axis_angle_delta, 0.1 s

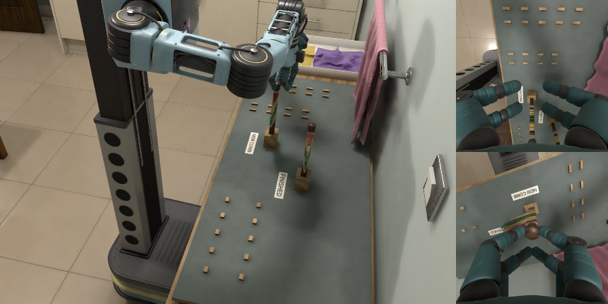R 381 72 245, 0 0 -100, 22 98 0, 16, tips 18 -16 130, 19 17 130, -19 6 127, -19 -6 127. L 353 254 248, 0 0 -100, 100 6 0, 26, tips 19 21 109, 19 -21 109, -19 -21 109, -19 21 109. Base. Camera 527 -1064 976, -20 73 -66, 96 27 2

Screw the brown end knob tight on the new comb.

right position: -0.4 -0.7 0.0; rotation: 0.00 0.00 -1.00 26.3; gripper: 0.1; thumb: 0.0 1.2 -0.4; index: 0.0 -1.9 -0.8; middle: 0.0 -0.7 -0.3; ring: 0.0 0.7 -0.3
left position: 0.0 0.0 0.0; rotation: 1.00 0.09 -0.01 0.1; gripper: 2.7; thumb: 0.0 0.0 0.0; index: 0.0 0.0 0.0; middle: 0.0 0.0 0.0; ring: 0.0 0.0 0.0
base: 0.0 0.0 0.0
